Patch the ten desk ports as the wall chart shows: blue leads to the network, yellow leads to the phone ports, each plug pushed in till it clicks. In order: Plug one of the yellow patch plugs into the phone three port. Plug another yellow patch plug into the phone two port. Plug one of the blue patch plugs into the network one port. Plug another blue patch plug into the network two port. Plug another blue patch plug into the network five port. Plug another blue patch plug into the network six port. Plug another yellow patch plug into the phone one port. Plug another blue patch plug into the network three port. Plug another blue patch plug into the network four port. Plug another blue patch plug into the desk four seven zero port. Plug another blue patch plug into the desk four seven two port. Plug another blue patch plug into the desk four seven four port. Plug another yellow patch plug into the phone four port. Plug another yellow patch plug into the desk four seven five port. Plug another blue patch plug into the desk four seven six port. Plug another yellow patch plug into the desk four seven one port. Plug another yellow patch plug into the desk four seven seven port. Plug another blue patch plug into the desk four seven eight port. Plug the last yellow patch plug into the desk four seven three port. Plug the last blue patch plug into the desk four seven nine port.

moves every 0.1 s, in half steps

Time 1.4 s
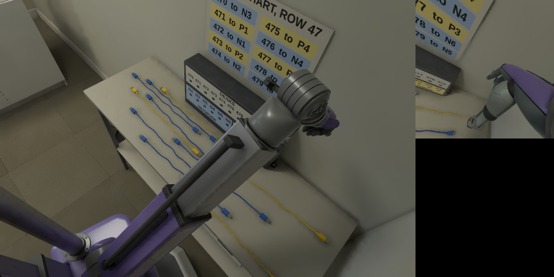C555 R566628348500600500586500552065t515490622i516603619m507536587r491532580l481533572e529596322

Rl501500499e498498499
hold
Re499498497
Re501500498
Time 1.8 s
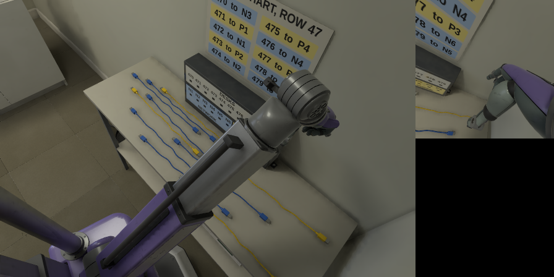C555 R566628348500600500585500552065t515490622i516603619m507536587r491532579l482533571e529596322

Re499496497
Re498498499
Re498498499
Re498498499
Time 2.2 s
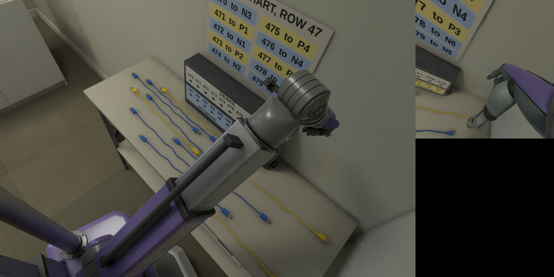C555 R566628348500600500586500552065t515490622i516603619m507536587r491532579l482533571e529595322

hold
Re501500498
Re501498498
Re498496499
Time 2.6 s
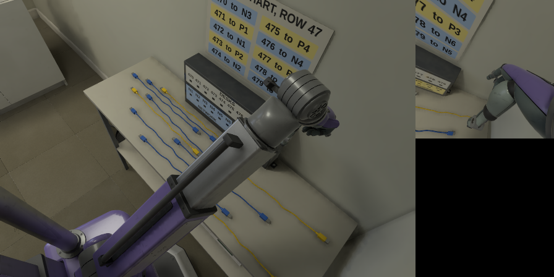C555 R566628348500600500585500552065t515490622i516603619m507536587r491532579l482533571e529595322

Re498498499
Re498498499
Re498496499
Re498496499
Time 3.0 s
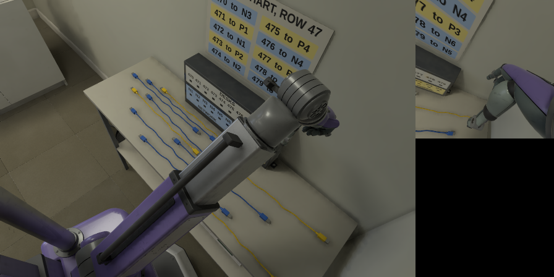C555 R566628348500600500586500552065t515490622i516603619m507536587r491532579l482533571e528594322

Re498498499
Re498498499
Re498496499
Re498496499
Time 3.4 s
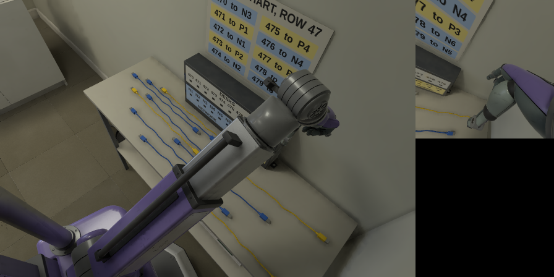C555 R566628348500600500585500552065t515490622i516603619m507536587r491532579l482533571e528594321

Re497496501
Re497496501
Re497494498
Re498496496
